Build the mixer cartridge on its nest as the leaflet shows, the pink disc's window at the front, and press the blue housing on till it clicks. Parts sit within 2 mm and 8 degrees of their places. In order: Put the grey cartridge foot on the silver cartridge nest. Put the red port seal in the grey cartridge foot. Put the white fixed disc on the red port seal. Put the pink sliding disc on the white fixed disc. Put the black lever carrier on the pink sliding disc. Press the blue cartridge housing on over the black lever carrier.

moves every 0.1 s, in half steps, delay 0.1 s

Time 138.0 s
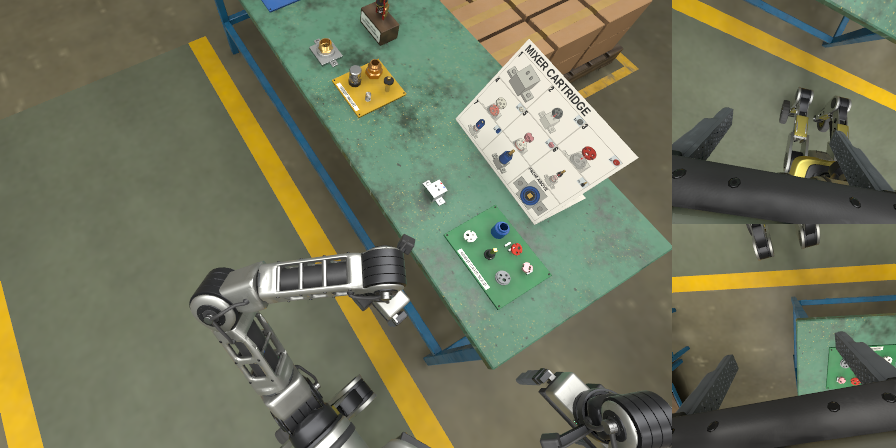C569 R595688237500600500435500576110e602667174 L520695286500600500565500424110e453667280

hold
B500500502
B501500508
B502500515
B502500523
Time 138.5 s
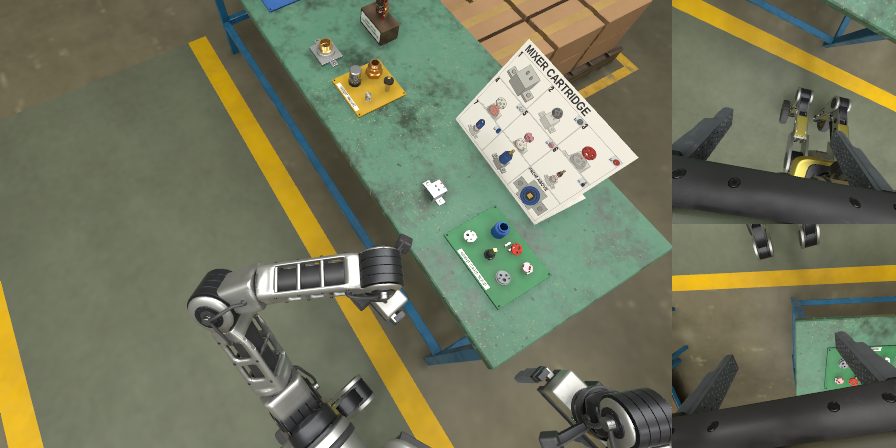C569 R594688240500600500434500575110e602667176 L518695286500600500567500425110e451667279

B503500530
R498500500 L498500500 B504500537
B505500544
B505500551
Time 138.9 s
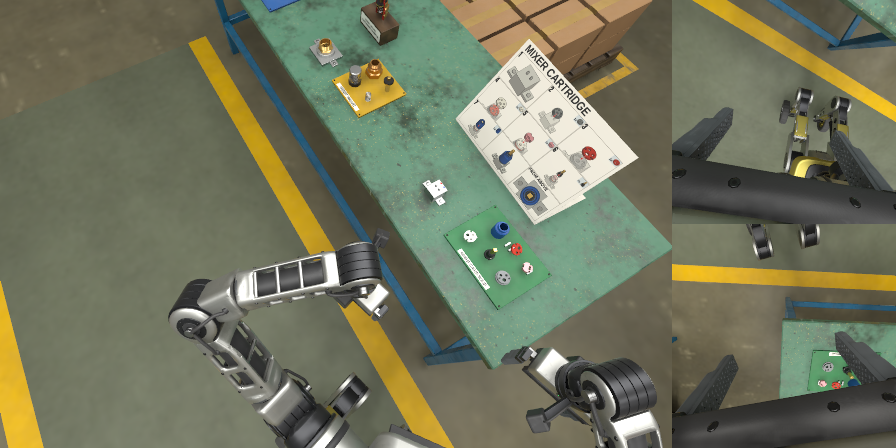C569 R589688250500600500426500567110e604667188 L508695288500600500574500433110e442667273

B506501556
B506501561
R499500502 L498500500 B507500566
B507500570
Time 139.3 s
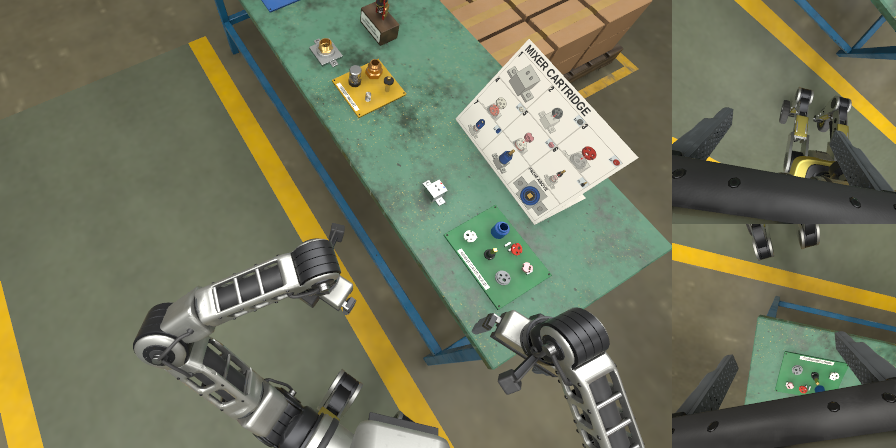C569 R577688266500600500414500552110e604667208 L490695288500600500586500448110e429667261

B507501574
B508501577
B508500579
B508500580
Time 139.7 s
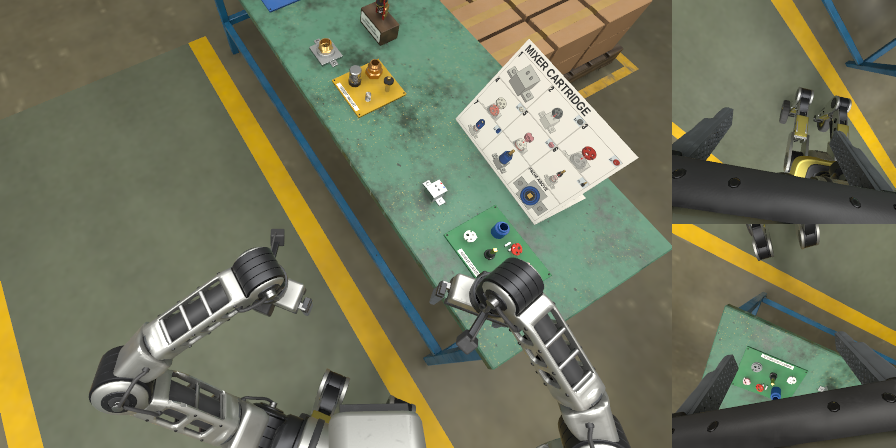C569 R558688283500600500405500530110e598667232 L469695283500600500595500470110e415667243

B508501581
B509501581
B509501580
B508500579
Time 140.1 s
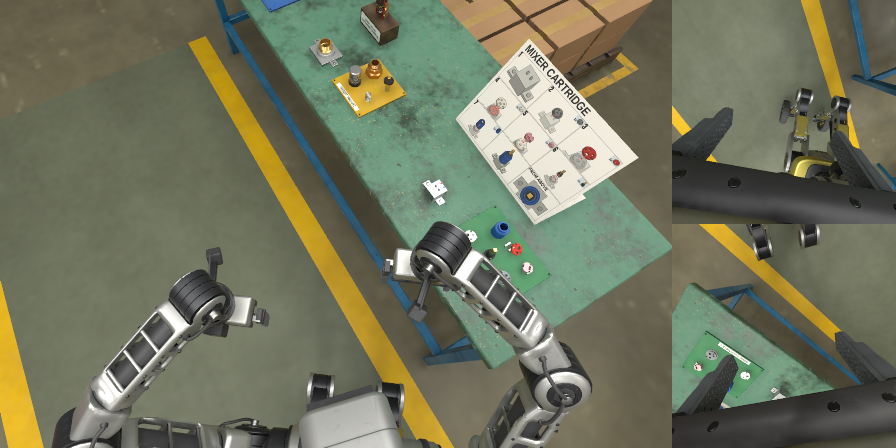C569 R535688295500600500400500505110e586667256 L448695273500600500600500495110e407667221

B508500577
B507501575
B507501571
B507500566
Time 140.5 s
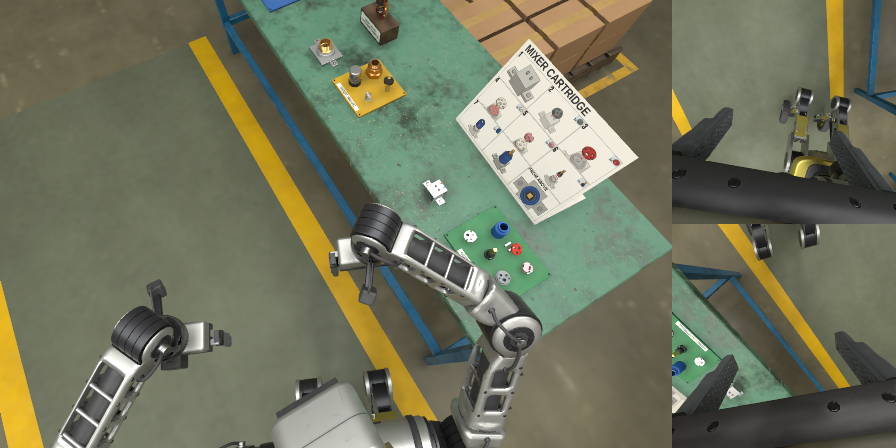C569 R511688300500600500402500482110e570667275 L432695259500600500598500518110e404667199

B507500562
B506500557
R500500500 L500500500 B505500551
B504500545
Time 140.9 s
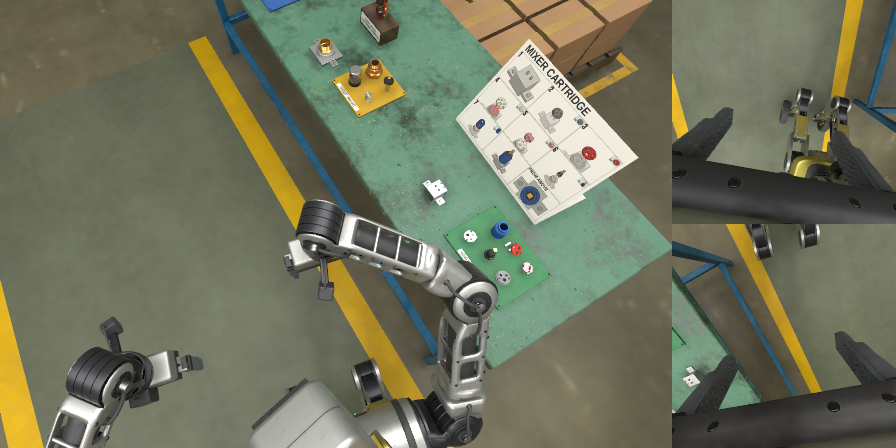C569 R493688301500600500407500465110e555667286 L422695246500600500593500536110e405667182

B504501538
B503501531
B503500524
R502500500 L502500501 B502499517
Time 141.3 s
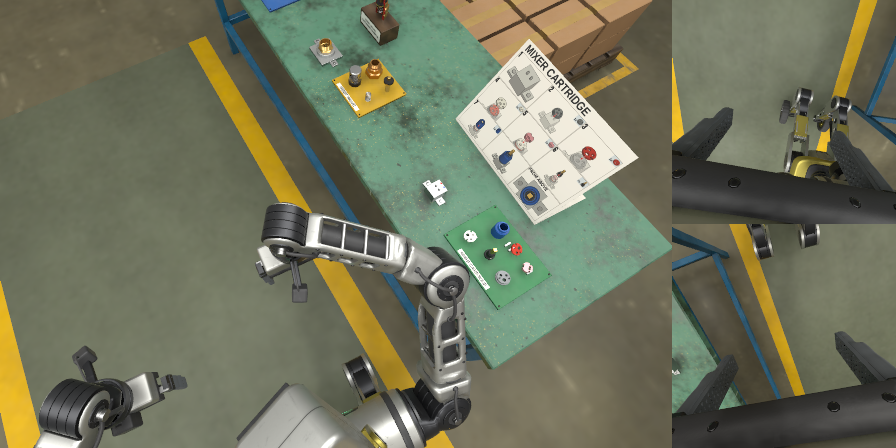C569 R482688300500600500411500455110e545667291 L417695238500600500589500545110e407667172

R502500501 B501500509
B502500502
B508500500
B519500500
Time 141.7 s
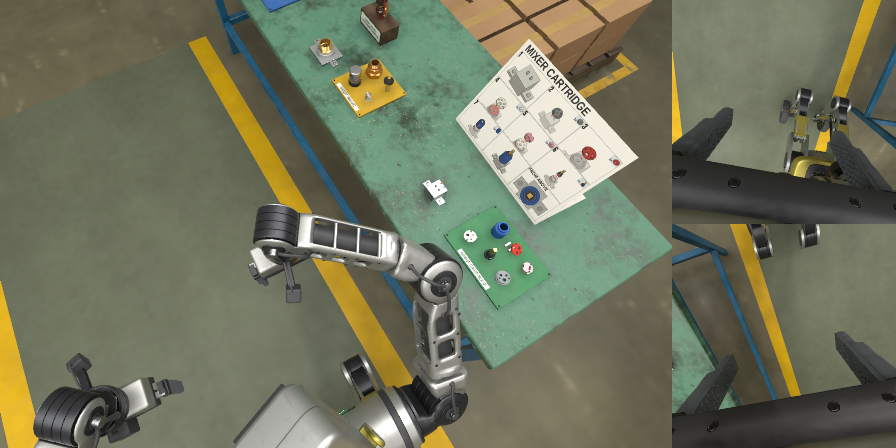C569 R480688301500600500411500454110e544667293 L417695238500600500589500546110e407667172

B530500500
B539500500
B547500500
B554500500
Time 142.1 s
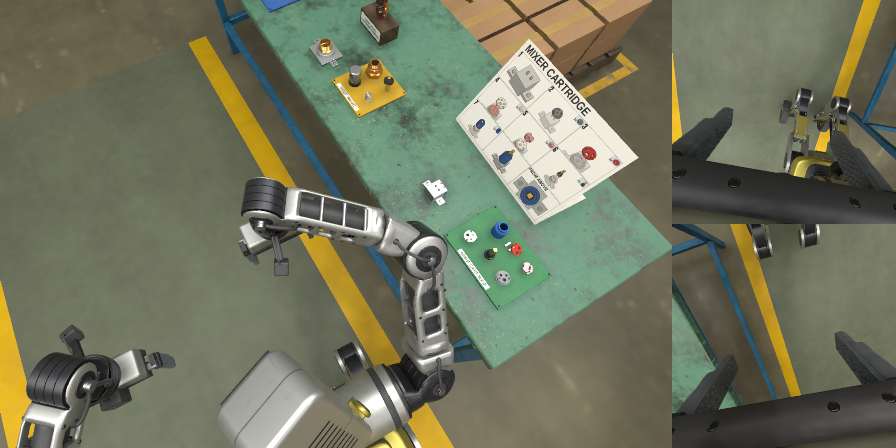C569 R473688315500600500411500454110e536667308 L409695253500600500589500546110e399667187

B559500500
B562500500
B565500499
B565500499
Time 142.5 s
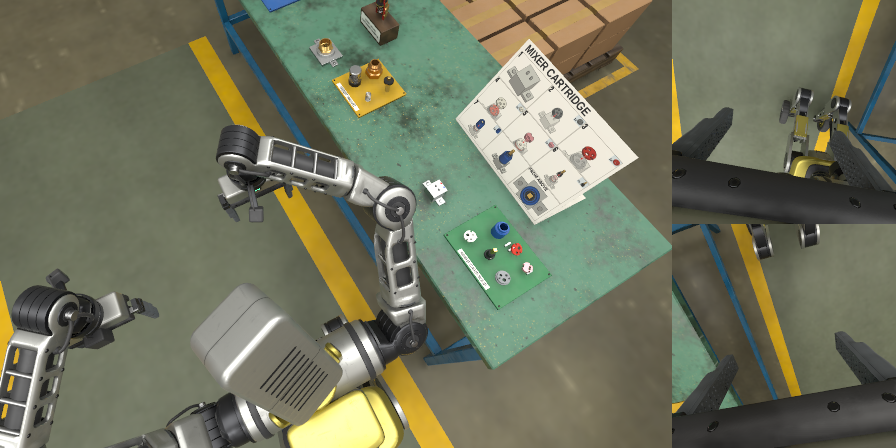C569 R460688340500600500411500454110e523667332 L396695278500600500589500546110e386667212

B564500500
B561500500
B557500500
L500500500 B551500500
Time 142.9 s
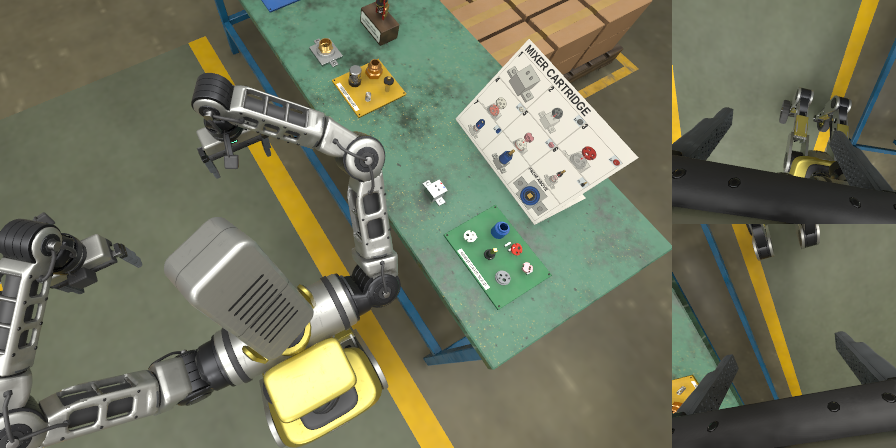C569 R447688365500600500411500454110e511667357 L383695303500600500589500546110e374667236

B543500500
B534500500
B525500500
B515500500
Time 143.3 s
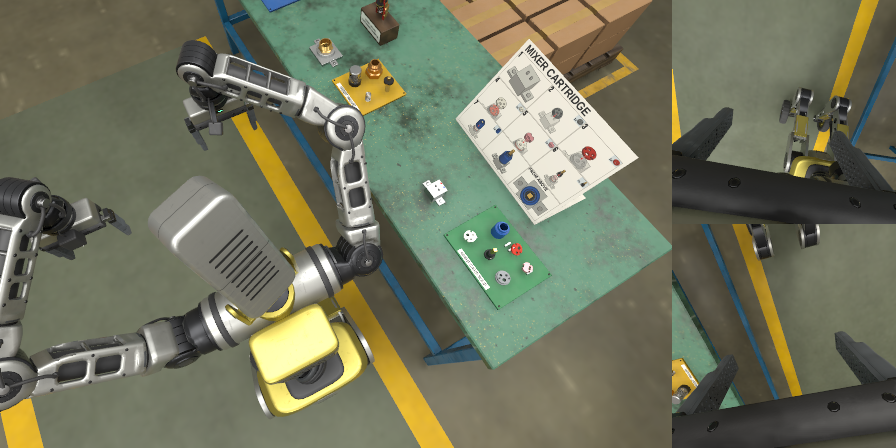C569 R440688379500600500411500454110e503667371 L376695317500600500589500546110e366667250

B506500499
B501500495
B501500487
B503500478
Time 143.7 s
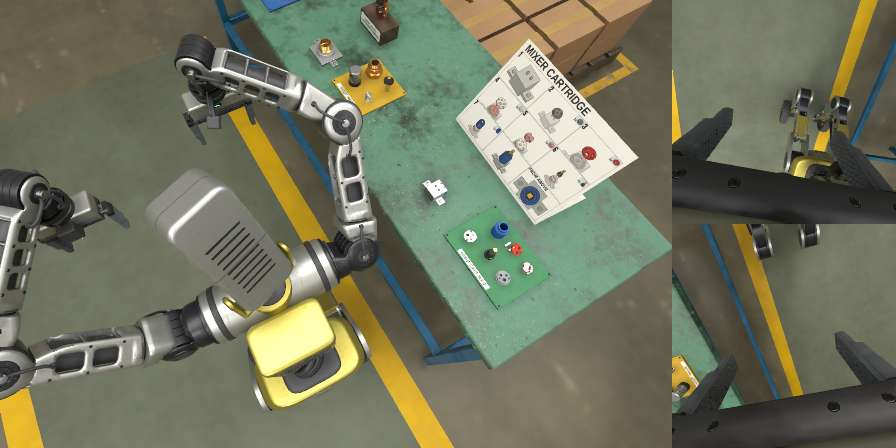C569 R441688381500600500410500456110e504667372 L376695320500600500590500544110e365667254

R502500501 L500500502 B504500470
R502500501 L500500502 B505500462
B506500454
B507500447
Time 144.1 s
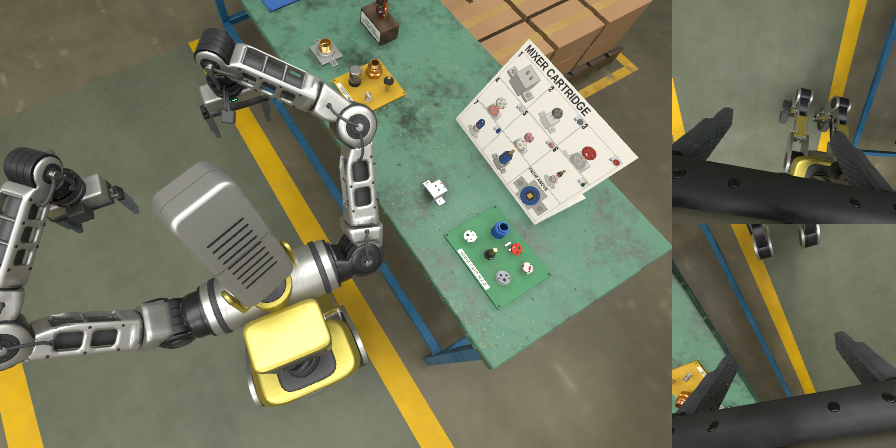C569 R452688386500600500406500466110e514667369 L380695333500600500594500534110e361667268

B507499441
B508499436
R502500500 B508500431
L500500502 B509500427
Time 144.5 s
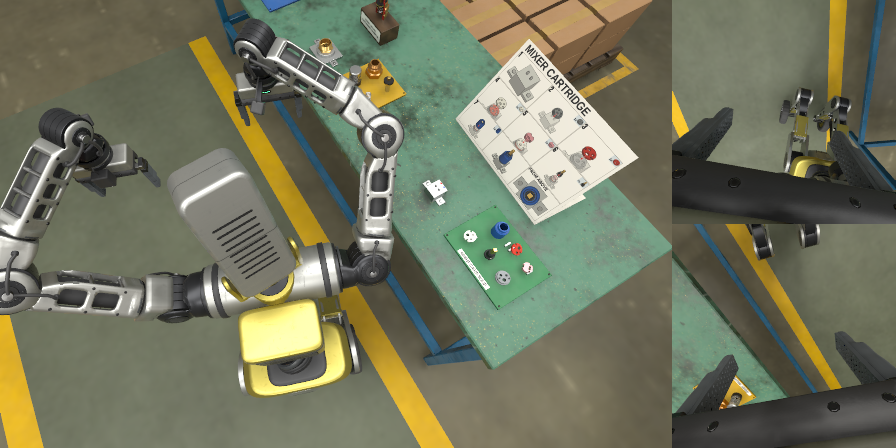C569 R471688391500600500401500486110e528667362 L390695353500600500599500515110e359667293

B509499424
B509499422
B509499421
B510499420
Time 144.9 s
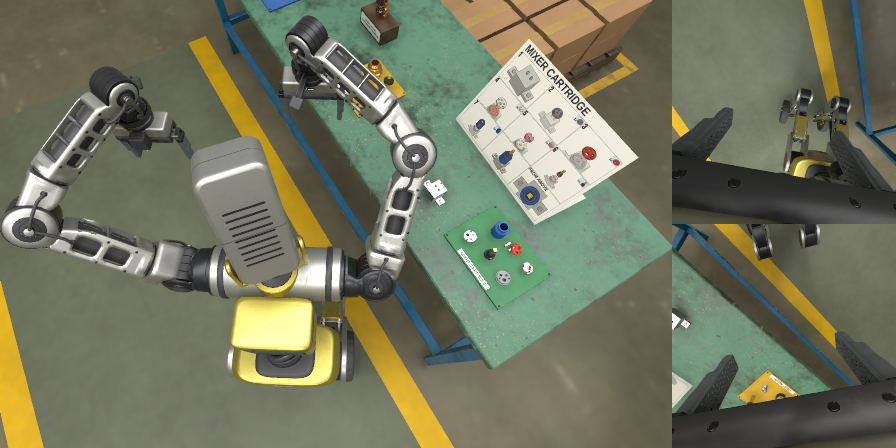C569 R495688391500600500400500510110e544667350 L407695374500600500600500490110e363667324

B510499420
B509500422
B509500425
B508499429
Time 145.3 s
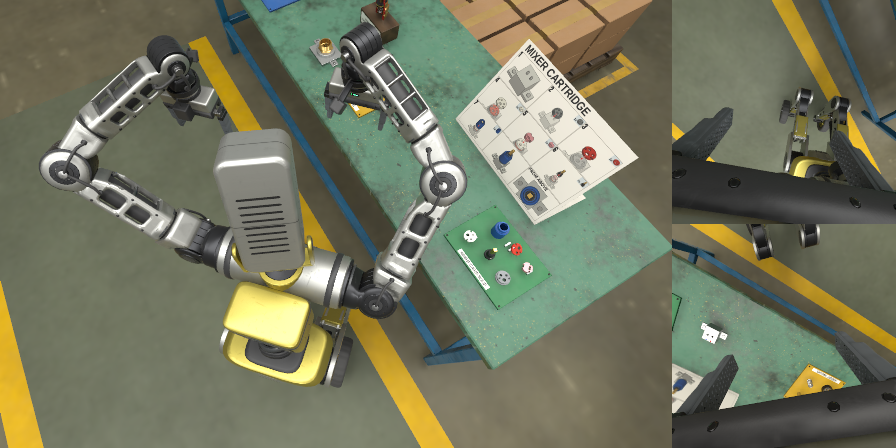C569 R518688386500600500406500533110e556667334 L429695391500600500594500467110e374667352

B508499433
B507500438
B507500443
B506500450
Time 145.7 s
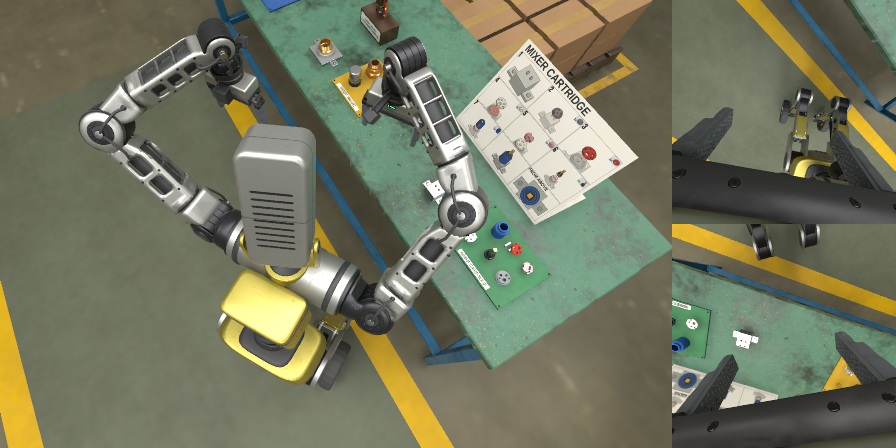C569 R536688378500600500414500551110e563667320 L450695400500600500586500449110e388667373

B505500457
L498500499 B504500465
B504500473
B503500481
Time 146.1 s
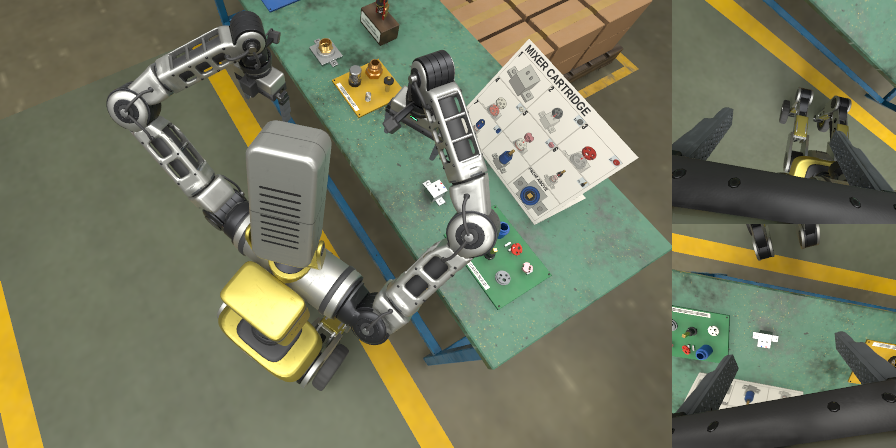C569 R546688371500600500420500561110e566667311 L462695403500600500580500439110e398667383

R499500502 B501500490
L498500500
hold
hold
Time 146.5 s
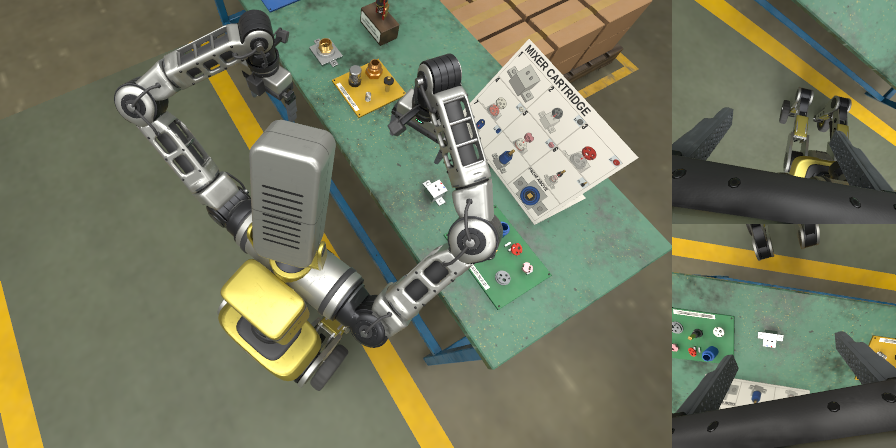C569 R547688371500600500422500562110e566667310 L464695403500600500579500438110e399667385

hold
hold
R515506505503502497500e502496491
R535512508505502495500e504492481
R554518510508504492500e508490471
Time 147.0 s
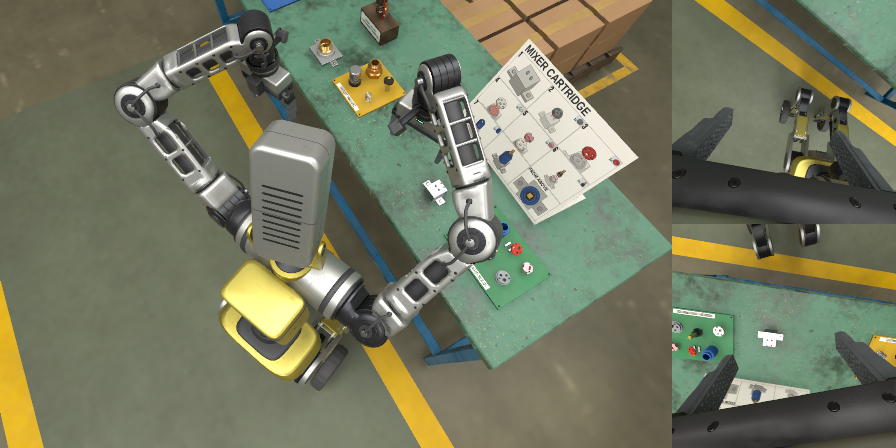C569 R549689371502600502422500563110e566666308 L464695403500600500579500438110e399667385

R566524511512506489500e515498470
R573526512511506487500e523508474
R575526513511506487500e524512480
R574526516513506487500
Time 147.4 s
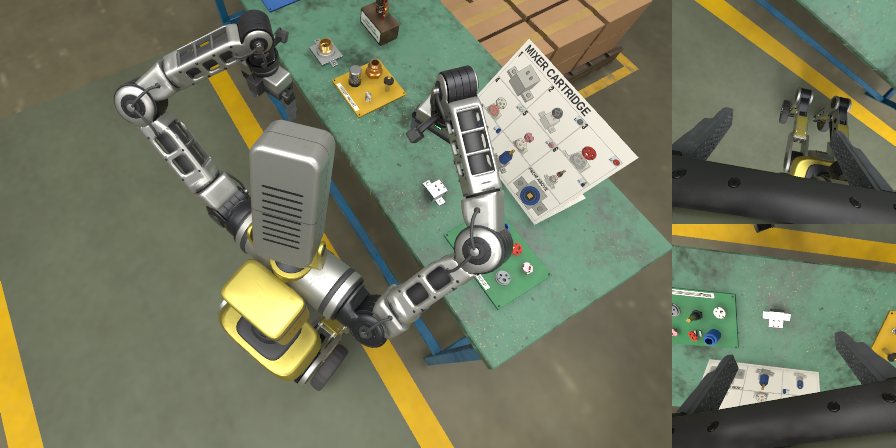C569 R564694374510599509425502566110e570667302 L464695403500600500579500438110e399667385

R572526518513506487500
R574526516512506489500
R575526513512506489500
R573526514511508487500
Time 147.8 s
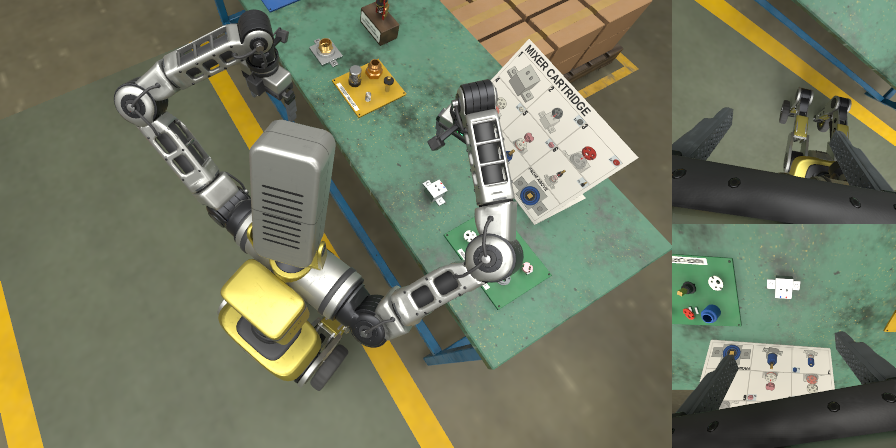C569 R580700377519596518428502569110e576671299 L464695403500600500579500438110e399667385

R571526514513506487500
R573526514513506487500
R575524513511506487500
R575522515511506487500
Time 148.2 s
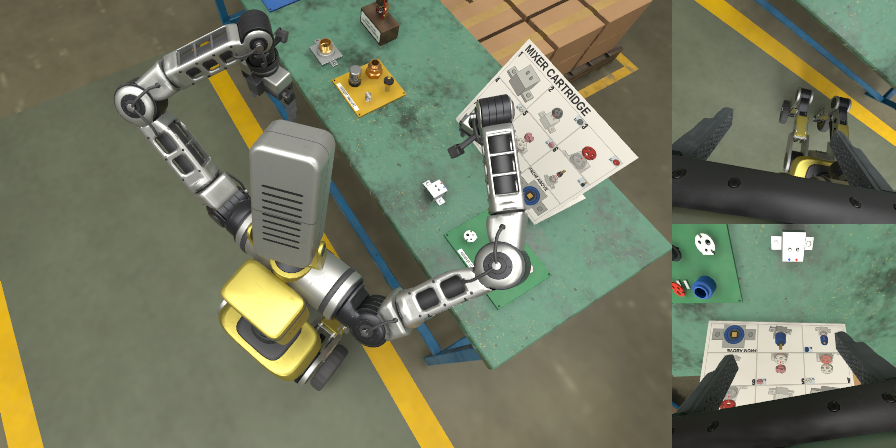C569 R597706380530592525432502573110e581675297 L464695403500600500579500438110e399667385

R575524515513506487500
R573524514513506487500
R571524514512508489500
R572526516512506489500
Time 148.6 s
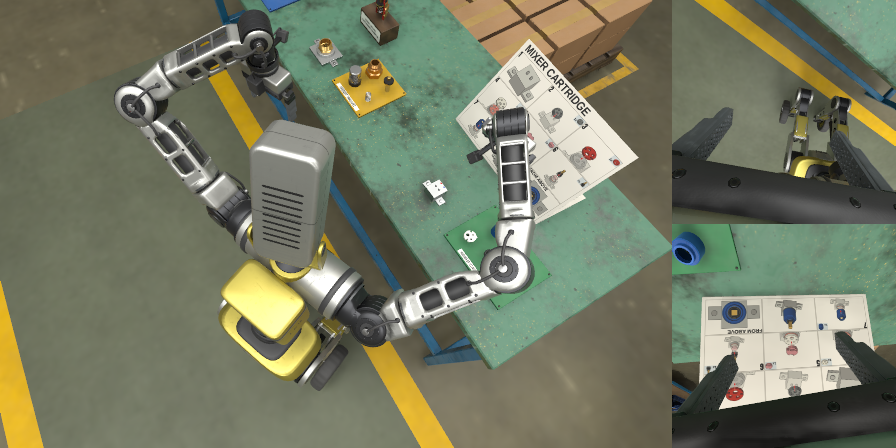C569 R613711384540586532436501576110e584680296 L464695403500600500579500438110e399667385

R569526515511506487500
R558520509510506489500
R541512507508504492500
R519506504
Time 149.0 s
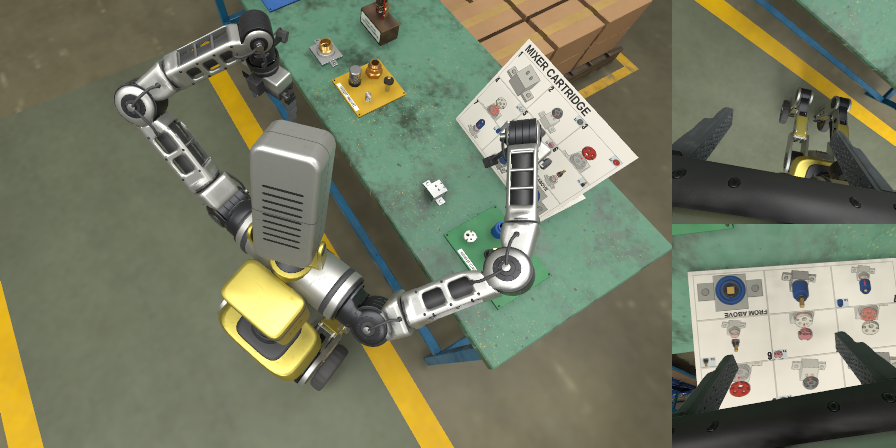C569 R627716386548580536439500579110e587685297 L464695403500600500579500438110e399667385

R504502501
R500500500
hold
R500502498
R497506486497502505500
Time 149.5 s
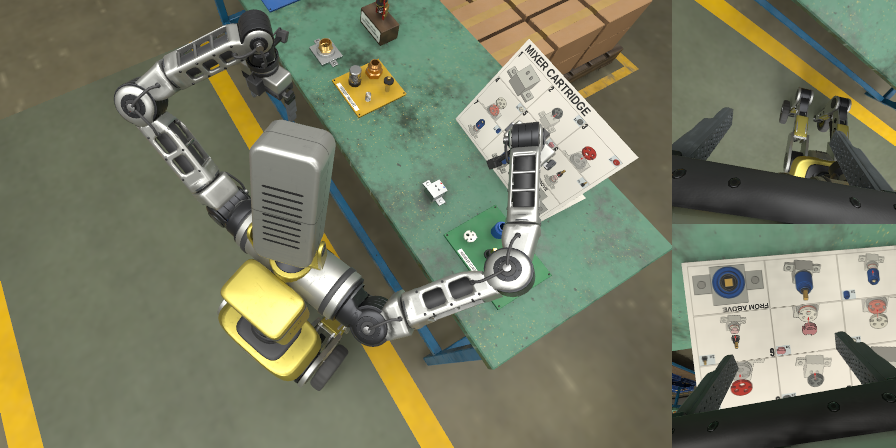C569 R629717387549579537439500580110e587685296 L464695403500600500579500438110e399667385

R493510469494504510500
R491518451491504514500
R489524437488506519500
R488526431489508521500
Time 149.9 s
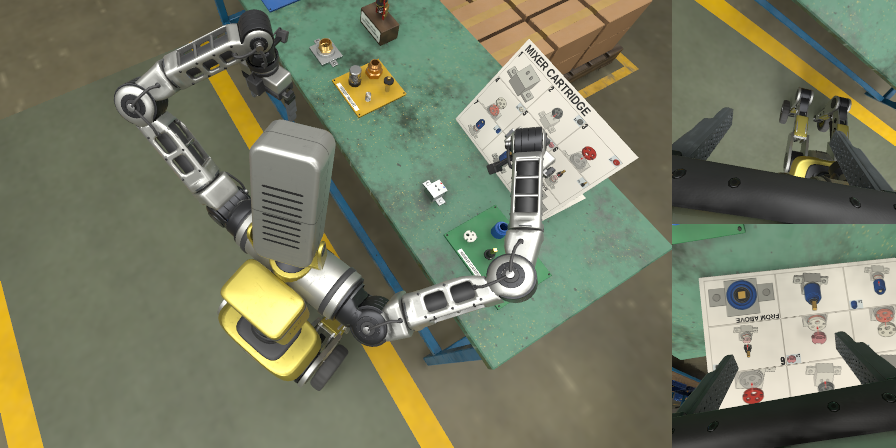C569 R627720378543585531442499581110e589686290 L464695403500600500579500438110e399667385

R488526431487508522500
R488526431487508522500
R488526433487508522500e506506464
R488526433487508522500e504506466
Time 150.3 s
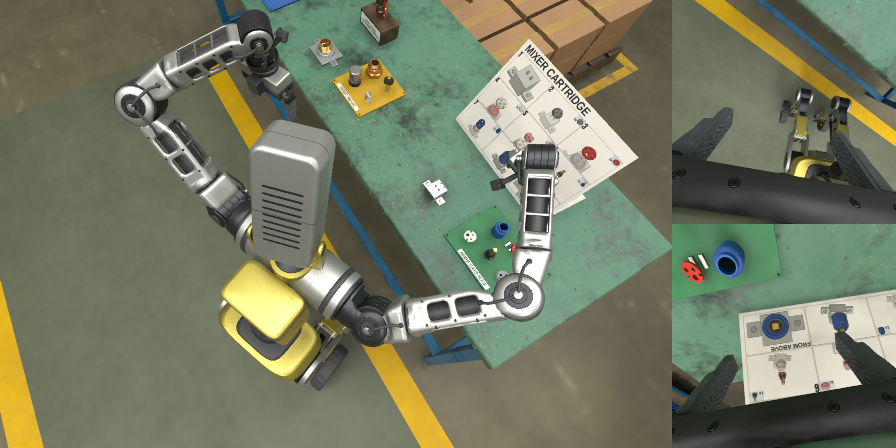C569 R625726363530593521447498585110e591688282 L464695403500600500579500438110e399667385

R489528435487506522500e505510468
R489528435487506522500
R486524433487508522500
R487522435487508522500
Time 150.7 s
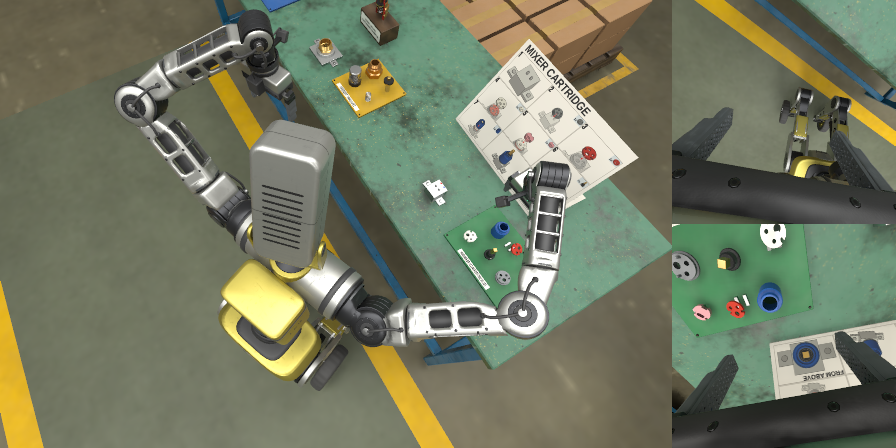C569 R622732348515598510452498588110e592691274 L464695403500600500579500438110e399667385

R490522439486508520500
R491520451490506517500
R494514464493504512500
R495508481
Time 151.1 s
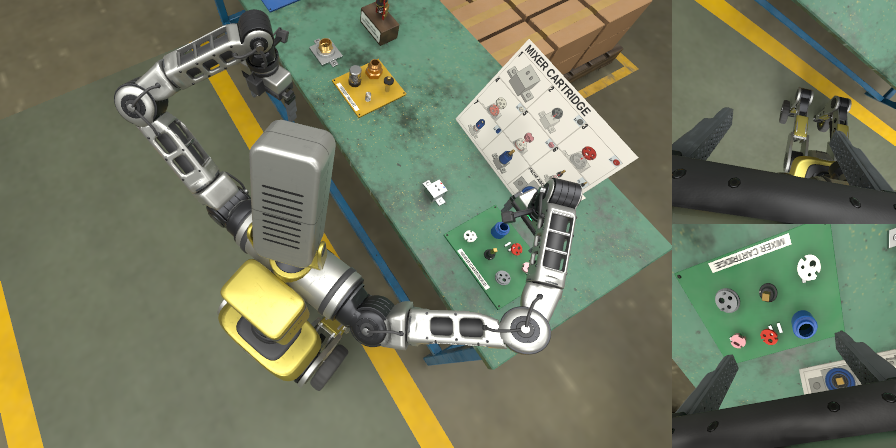C569 R620737336502600501457499590110e593694269 L464695403500600500579500438110e399667385

hold
hold
hold
hold
R500508490500506500493
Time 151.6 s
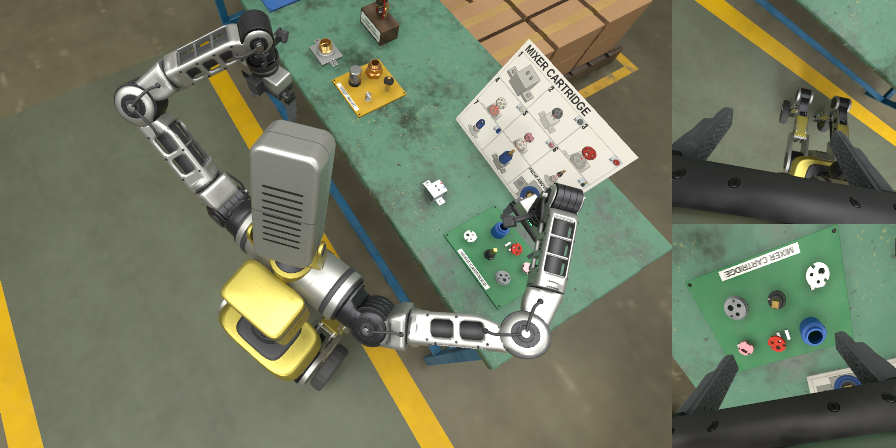C569 R619737334500600500457500590110e593694268 L464695403500600500579500438110e399667385

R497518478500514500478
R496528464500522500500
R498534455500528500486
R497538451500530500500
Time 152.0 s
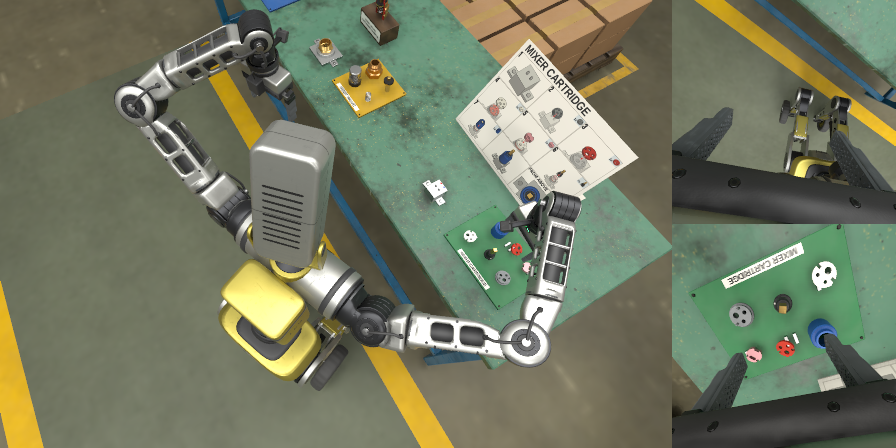C569 R619742328501600500469500595075e593698260 L464695403500600500579500438110e399667385

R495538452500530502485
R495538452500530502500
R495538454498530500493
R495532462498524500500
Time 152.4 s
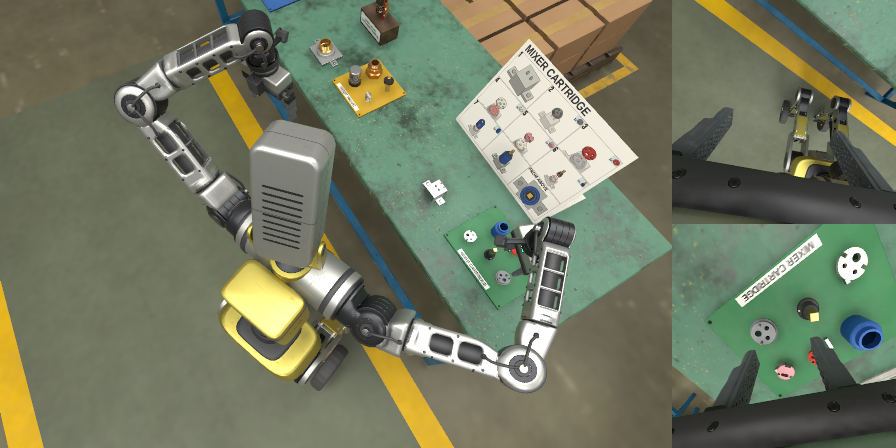C569 R618750318500600500492500600052e591706250 L464695403500600500579500438110e399667385

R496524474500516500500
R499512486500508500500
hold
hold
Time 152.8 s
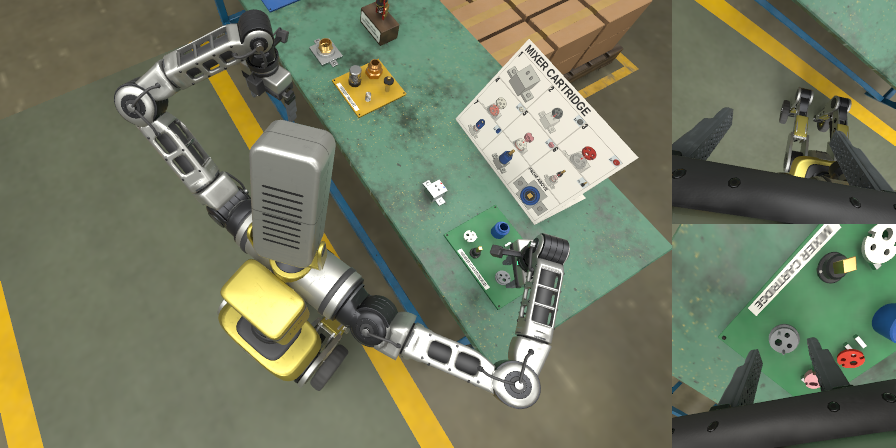C569 R617755313500600500503500600052e590709247 L464695403500600500579500438110e399667385

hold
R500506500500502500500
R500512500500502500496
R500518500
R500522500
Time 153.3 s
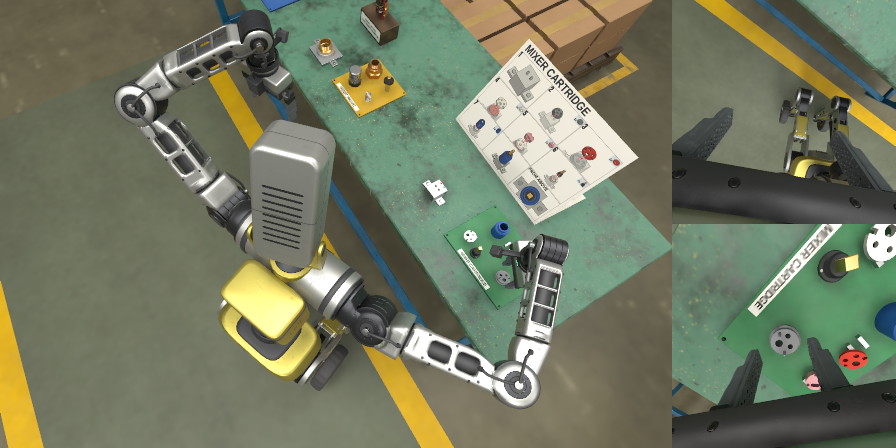C569 R617756313500600500504500600048e590709246 L464695403500600500579500438110e399667385

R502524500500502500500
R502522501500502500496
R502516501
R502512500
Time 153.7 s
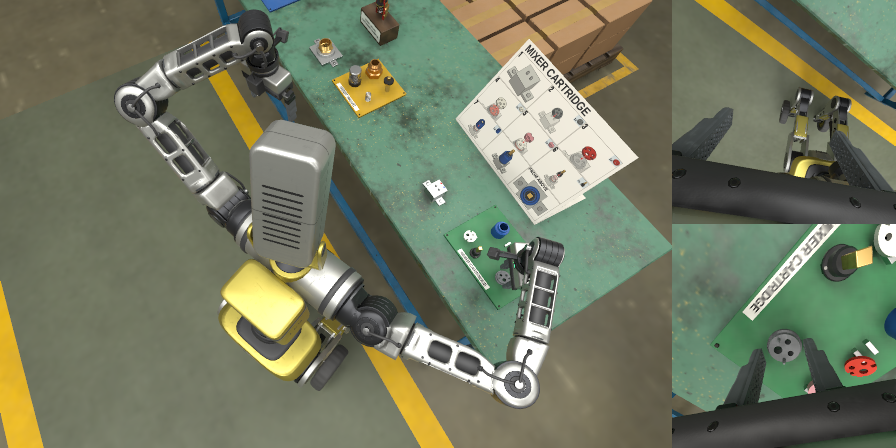C569 R617761313500600500504500600044e590710246 L464695403500600500579500438110e399667385

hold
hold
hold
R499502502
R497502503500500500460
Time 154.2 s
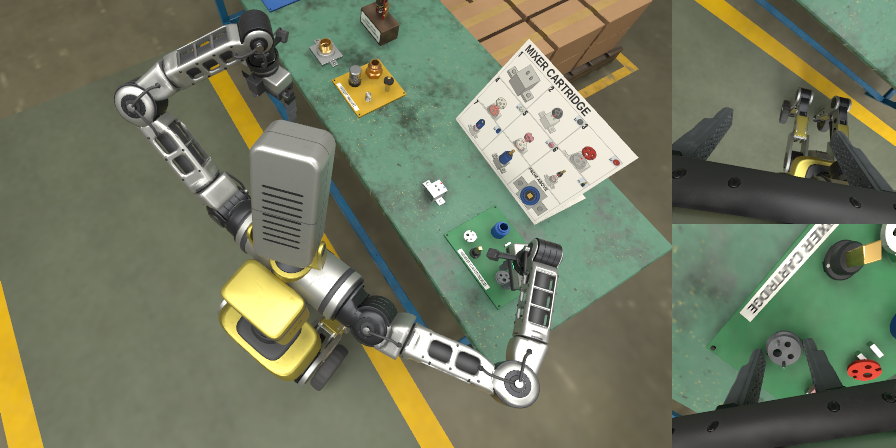C569 R618762313500600500504500600044e590711246 L464695403500600500579500438110e399667385

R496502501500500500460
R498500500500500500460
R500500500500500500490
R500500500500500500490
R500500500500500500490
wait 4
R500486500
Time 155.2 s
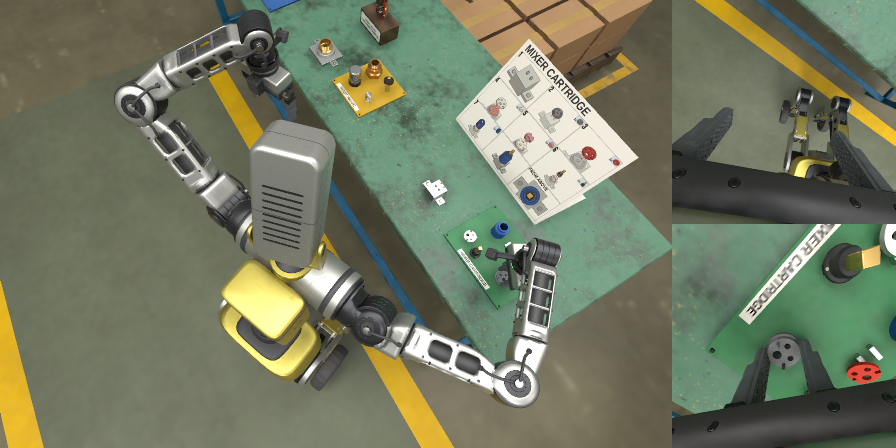C569 R617763313500600500504500600034e590711246 L464695403500600500579500438110e399667385

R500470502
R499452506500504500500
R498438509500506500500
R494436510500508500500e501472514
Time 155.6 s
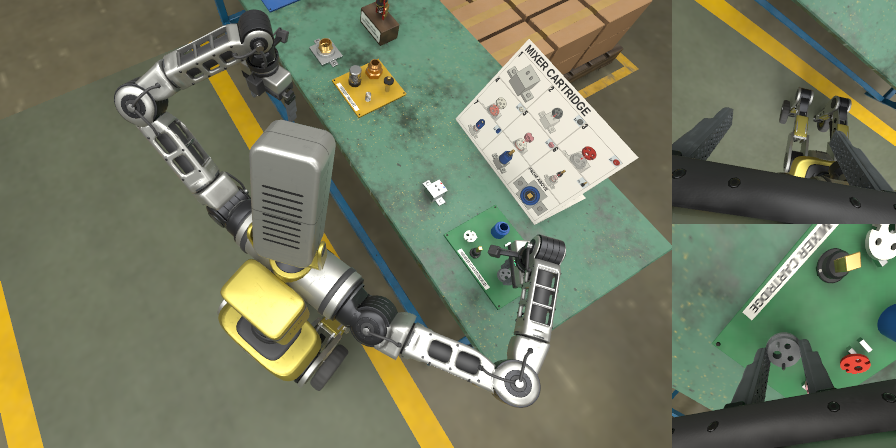C569 R617755314500600500506500600034e591708248 L464695403500600500579500438110e399667385

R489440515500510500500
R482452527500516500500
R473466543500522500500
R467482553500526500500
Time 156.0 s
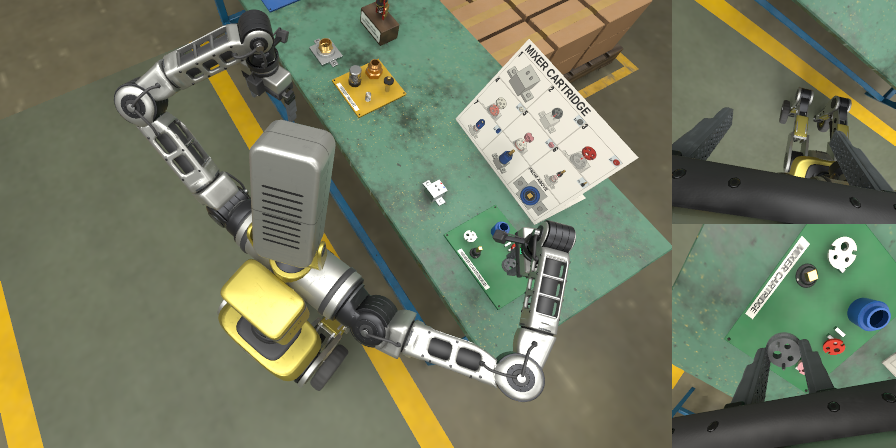C569 R614743319500600500517500599034e591701253 L464695403500600500579500438110e399667385

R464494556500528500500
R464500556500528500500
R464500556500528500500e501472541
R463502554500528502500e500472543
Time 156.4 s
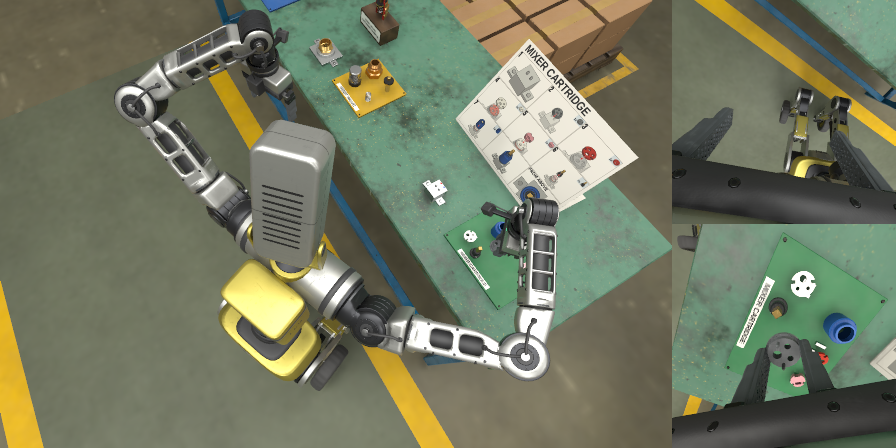C569 R606741331501600499537500593034e592696263 L464695403500600500579500438110e399667385

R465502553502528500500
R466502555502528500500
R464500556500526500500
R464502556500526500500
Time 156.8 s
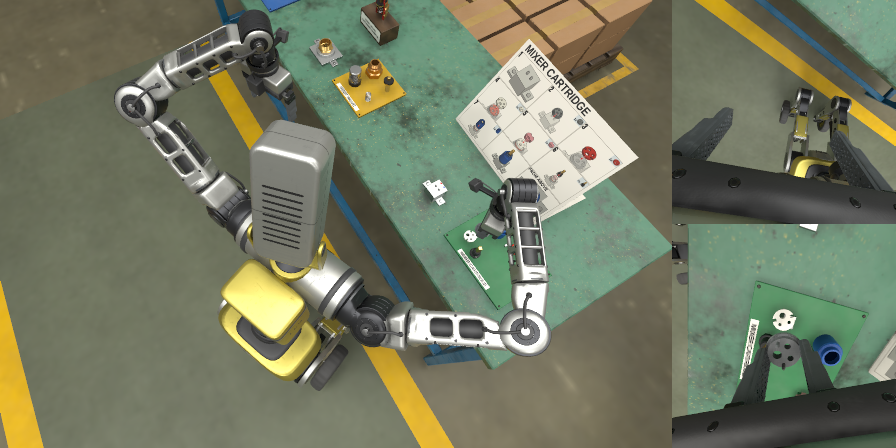C569 R598741344500600500556500583034e592691274 L464695403500600500579500438110e399667385

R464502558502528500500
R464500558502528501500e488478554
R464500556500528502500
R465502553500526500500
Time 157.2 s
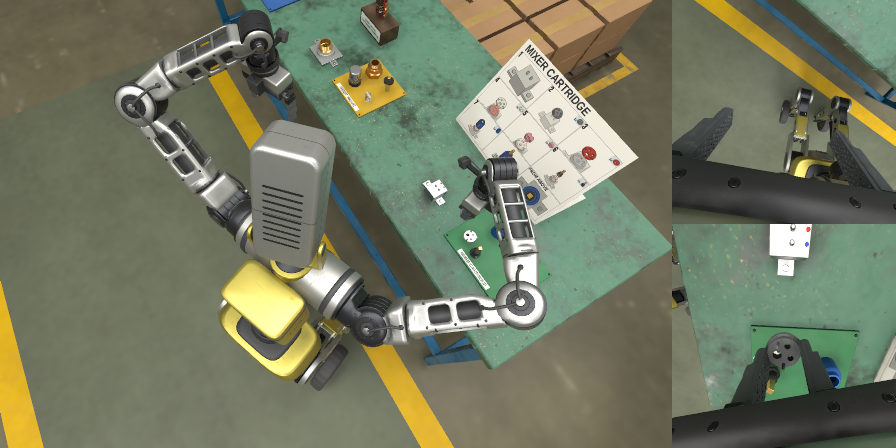C569 R590742356500600500573500569034e590686286 L464695403500600500579500438110e399667385

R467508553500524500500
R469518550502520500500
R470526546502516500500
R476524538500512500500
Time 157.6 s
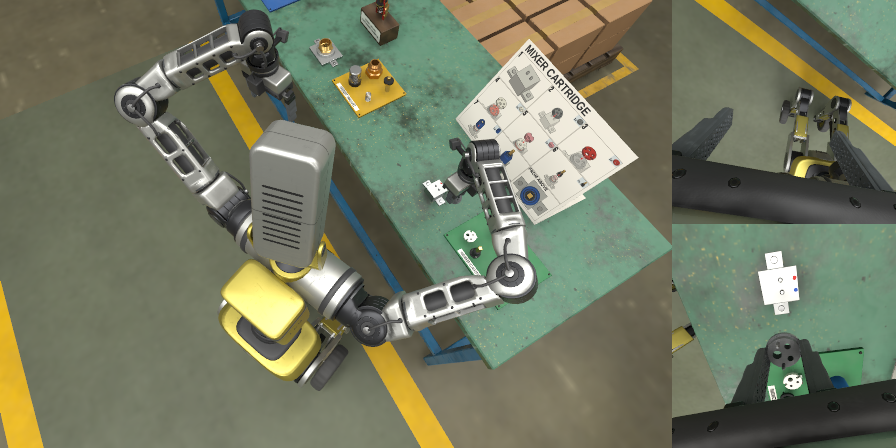C569 R582745368500600500583500555034e587686297 L464695403500600500579500438110e399667385

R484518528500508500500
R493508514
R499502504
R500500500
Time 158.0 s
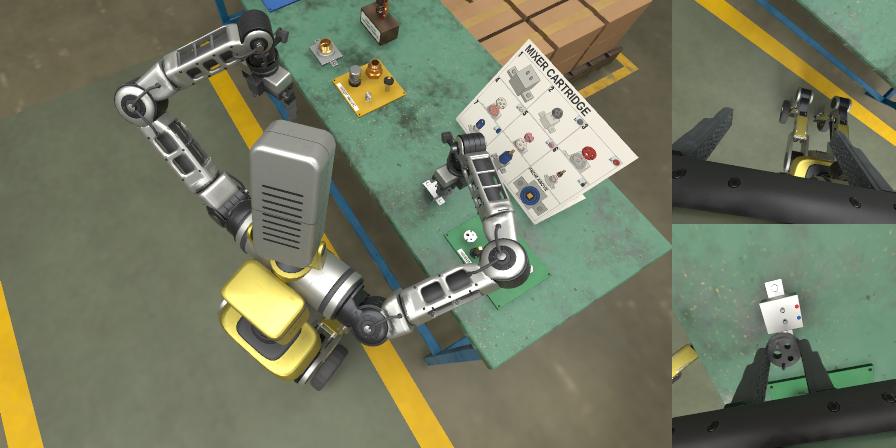C569 R579748373500600500586500551034e586686302 L464695403500600500579500438110e399667385

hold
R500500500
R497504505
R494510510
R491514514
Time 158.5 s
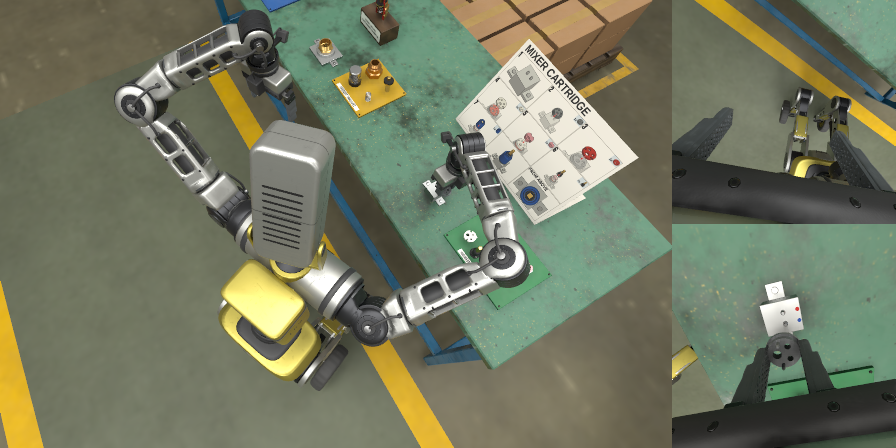C569 R579749374500600500586500551034e586687303 L464695403500600500579500438110e399667385

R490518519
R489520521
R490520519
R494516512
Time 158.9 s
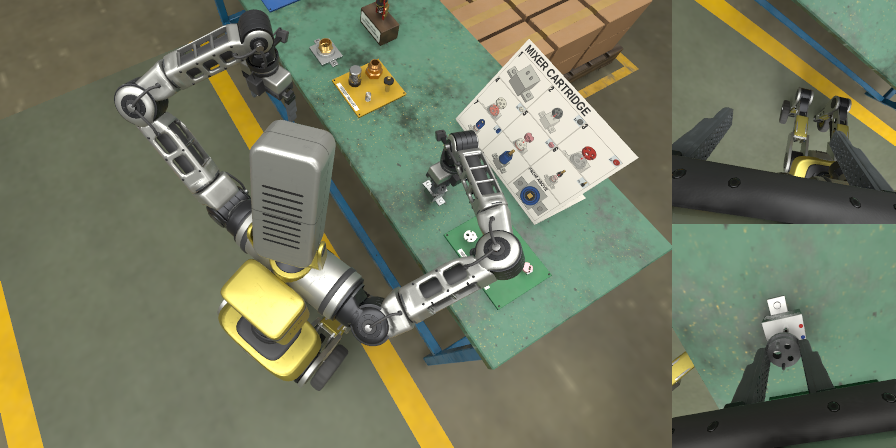C569 R576753378500600500586500551034e585689307 L464695403500600500579500438110e399667385

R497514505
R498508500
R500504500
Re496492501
